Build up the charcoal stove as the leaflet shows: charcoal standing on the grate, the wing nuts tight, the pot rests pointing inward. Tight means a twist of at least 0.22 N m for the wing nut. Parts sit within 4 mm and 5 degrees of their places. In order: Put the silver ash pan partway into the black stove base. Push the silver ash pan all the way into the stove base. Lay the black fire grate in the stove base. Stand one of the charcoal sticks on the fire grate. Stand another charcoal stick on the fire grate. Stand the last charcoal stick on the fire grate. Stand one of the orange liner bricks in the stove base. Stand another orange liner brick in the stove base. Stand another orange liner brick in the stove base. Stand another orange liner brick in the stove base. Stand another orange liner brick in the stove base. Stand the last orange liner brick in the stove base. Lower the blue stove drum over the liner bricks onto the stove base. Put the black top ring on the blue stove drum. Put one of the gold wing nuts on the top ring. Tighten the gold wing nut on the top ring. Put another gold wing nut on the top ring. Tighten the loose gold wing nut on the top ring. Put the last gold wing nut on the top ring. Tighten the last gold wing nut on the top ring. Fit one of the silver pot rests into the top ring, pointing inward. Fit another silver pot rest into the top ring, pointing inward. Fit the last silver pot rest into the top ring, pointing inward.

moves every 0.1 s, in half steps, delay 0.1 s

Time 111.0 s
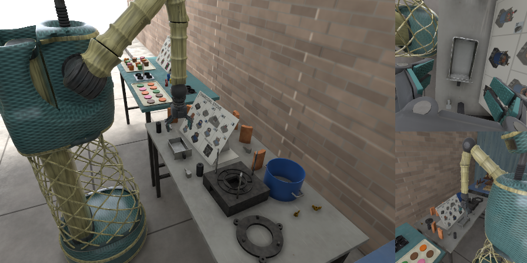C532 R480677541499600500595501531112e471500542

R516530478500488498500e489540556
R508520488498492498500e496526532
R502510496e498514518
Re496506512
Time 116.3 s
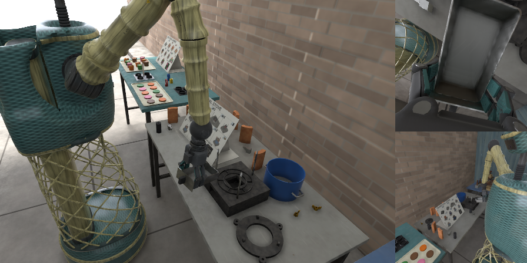C532 R499674438485598490563501423088e486498450

R496558484498506500500
R500538494498504498500
R498522496
R498510498
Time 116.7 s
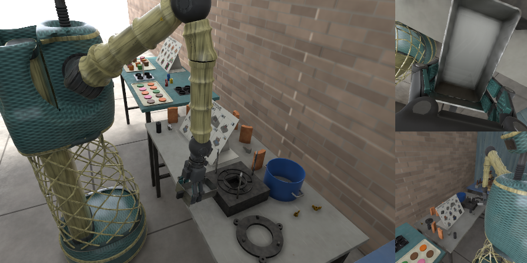C532 R498688433484598489558500418088e497512450

hold
R500498502
hold
hold
hold
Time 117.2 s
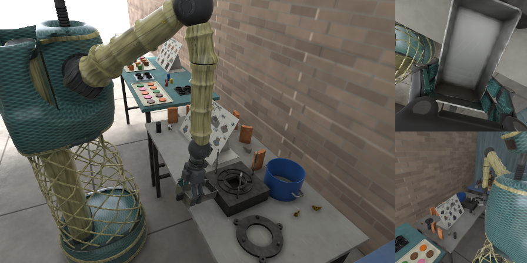C532 R498689432485598489558500418088e498512450

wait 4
R498512502
R498528504
R498540504
R500544502
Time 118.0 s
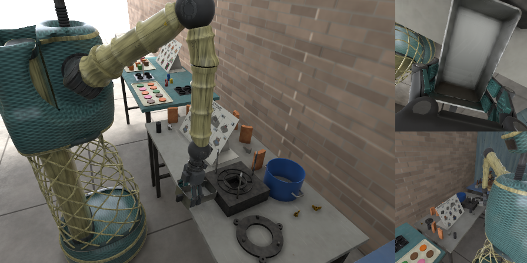C532 R498692433485598489558500418088e500516451

R498540500
R498530500
R504520506
R510512508
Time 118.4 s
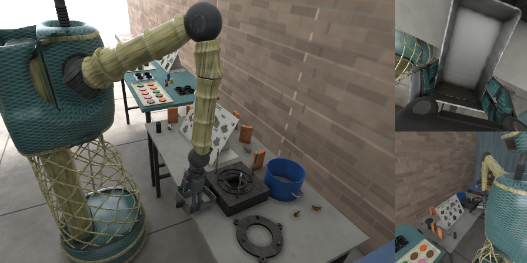C532 R498701433484598489558500418088e505525452

R512506508
R512500506
R514494500
R516490496502500500500
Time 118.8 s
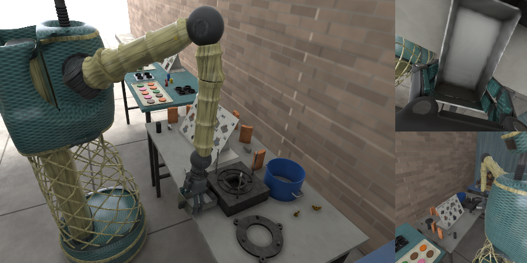C532 R501703434485598489558500418088e506526453

R514498504504504496500
R514510514506508490500
R518518524508512486500
R518518526508514486500
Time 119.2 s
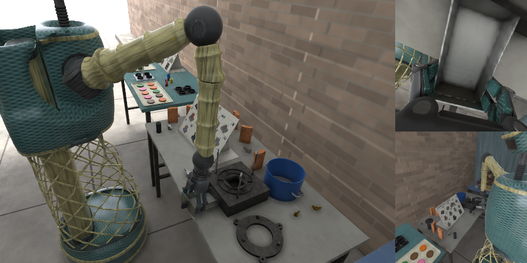C532 R504704435487599492556500417088e506527450

R510510516506508490500
hold
hold
R498498500500502500500
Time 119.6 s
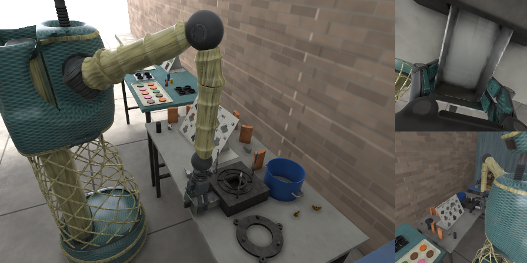C532 R506706439494600497551500414088e506529447

R502500504500502498500
R512504512502504496500
R524506522504506494500
R534506526504504494500
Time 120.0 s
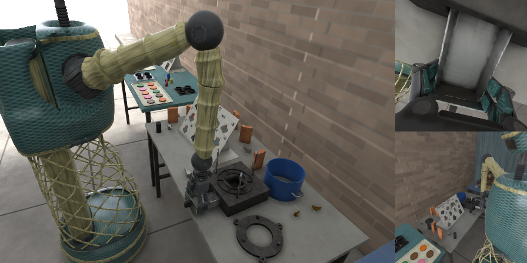C532 R507707440495600497550500413088e506529447

R540504527502502494500
R542502527
R540500525502500498500
R532500518
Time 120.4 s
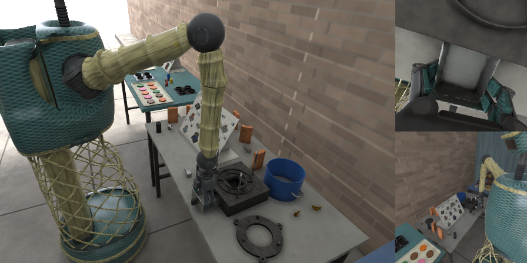C532 R516708446499600499548500412088e508531449

R520500512
R510500506
R504498504500500500500
hold
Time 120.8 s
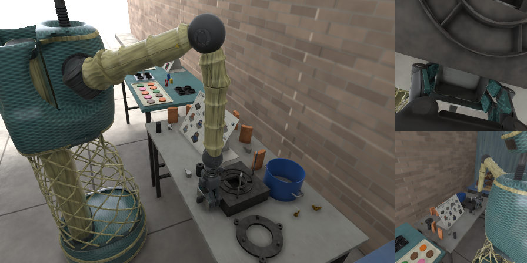C532 R521709448499600500548500412088e508531450

hold
R498500500500500500514
R498500500500500500513
hold
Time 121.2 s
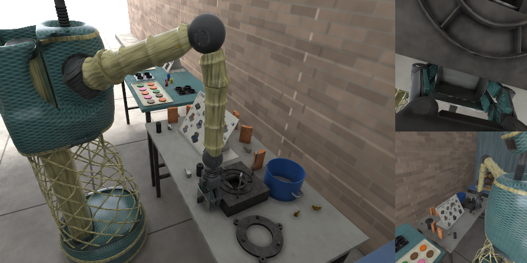C532 R521709448499600500548500412092e508531450

hold
hold
R500498502
hold
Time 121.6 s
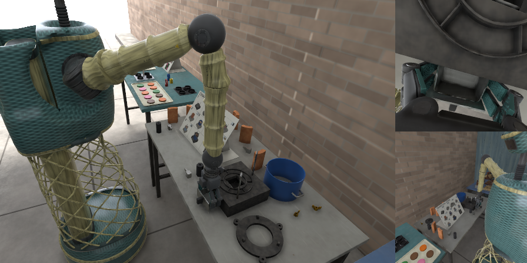C532 R521709449499600500548500412101e508531450

hold
hold
R498480500
R498460500
R496442500
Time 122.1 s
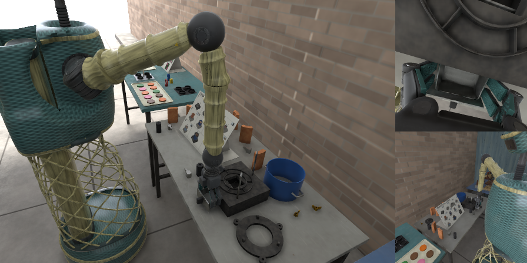C532 R521706448499600500548500412101e507530449

R488438496500500500460
R470454486500500500460
R450480473500500500460
R440496467500500500460
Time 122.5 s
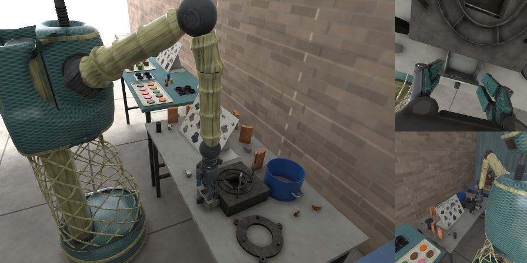C532 R515695445500600500548500412060e500518446

R440504467500500500473
R454526477
R478544490
R512542508
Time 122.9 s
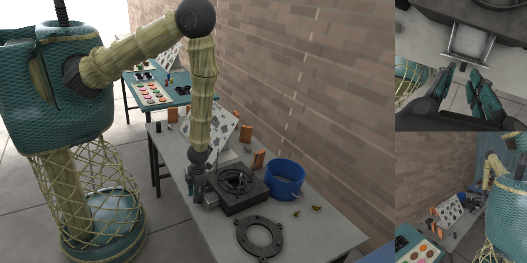C532 R505700440500600501548500412034e502522444

R540526521
R554510529
R552500531
R544498527
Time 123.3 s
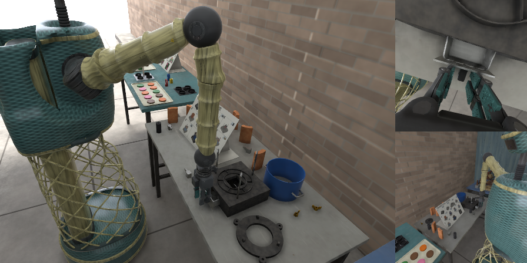C532 R515704446500600500548500412034e505526447

R534498520500500500500
R524498512
R516498510
R508498506
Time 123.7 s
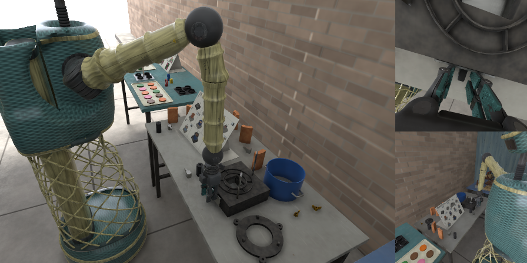C532 R521704449499600500548500412034e506527449

hold
hold
R498496500
R494490498
R492474496
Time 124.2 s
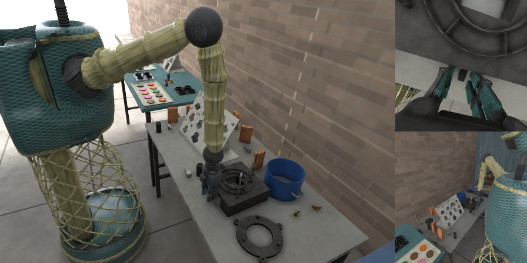C532 R521704449500600500548500412034e506527449

R494456500
R498430504
R502410512500500500506
R504396532
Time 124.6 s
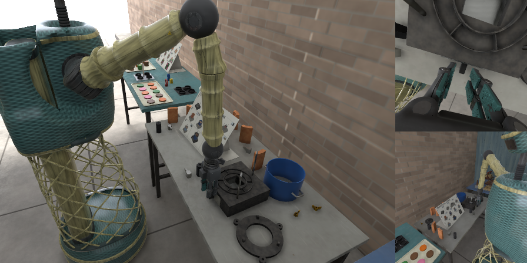C532 R520694449500600500548500412034e500518448

R505388550
R507386560498502502500
R507390564e432418527
R509396572e434426527
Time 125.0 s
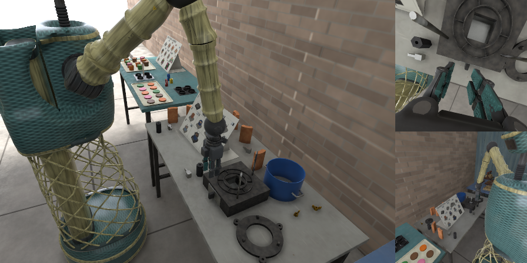C532 R522671458500600500547500412040e487498453

R511406582e443438539
R515432604e467458560
R516460620500502500500
R516478626
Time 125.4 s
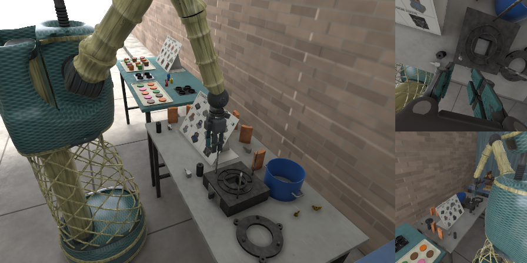C532 R524651476500600500547500412040e475484463

R516484628
R514486628502502502500
R514486628
R516484630
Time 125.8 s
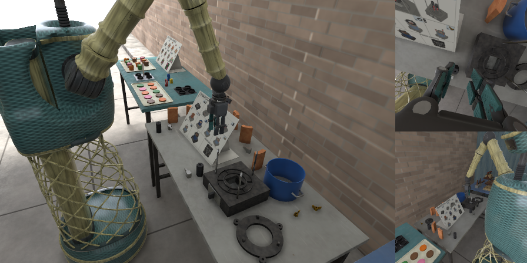C532 R528647503500600499545499411040e475483482

R518484630
R516482628502502500500
R514484626
R516484626
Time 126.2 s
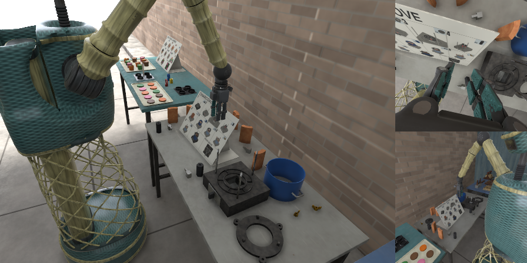C532 R531643531499600499545500410040e475484500

R518486628502502500500
R518492628
R516498628
R516500628
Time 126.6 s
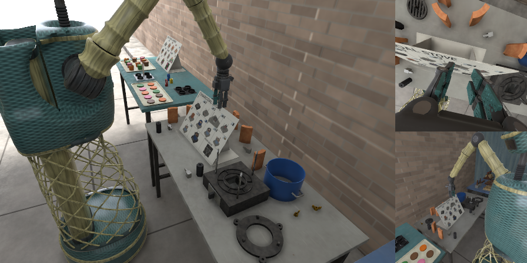C532 R535640562499600500543500410040e474490521

R514506626502502498500
R514528618
R514552612
R515572602500502500500
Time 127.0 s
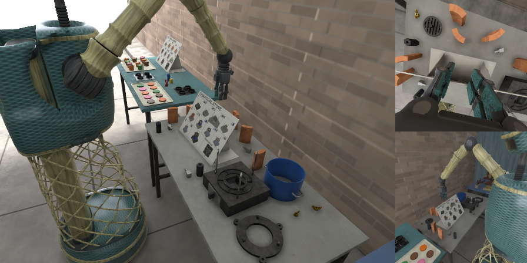C532 R538642586500600500543500409040e474497534

R515580598
R513582596
R513582596
R515584596502502498500
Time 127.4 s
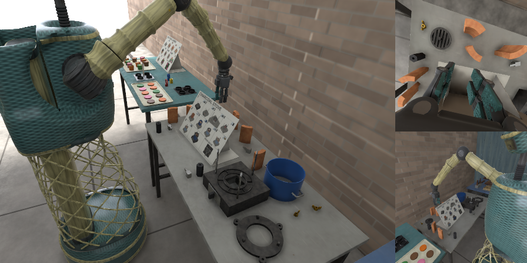C532 R541659608499600499542500409040e479516551

R513584594
R511578588
R511570580
R509562564
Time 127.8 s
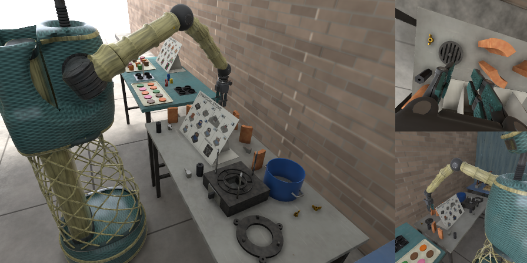C532 R544676629499600499541500409040e481539565

R507552546
R506538528
R504524512502502498500
R502512504
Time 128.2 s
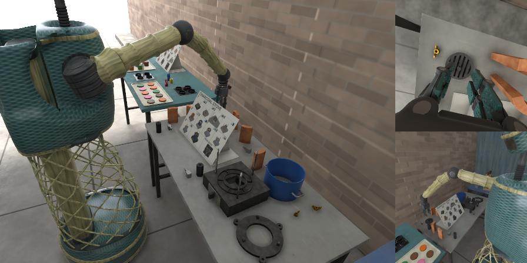C532 R545688640499600499541500409040e482555571

R502506504
hold
hold
hold
